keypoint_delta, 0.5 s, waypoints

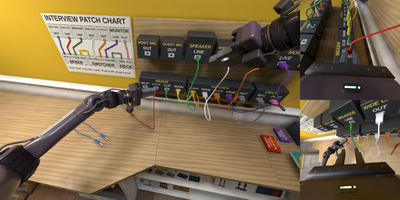R 206 191 360, -44 71 55, 86 52 2, 30. L 16 419 495, 93 7 37, -8 100 2, 12. Base. Head -2 44. Camera 655, 0 70 72, 100 0 0

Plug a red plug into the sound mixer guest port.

R500501501 L501500509499488502497512503 B500500500
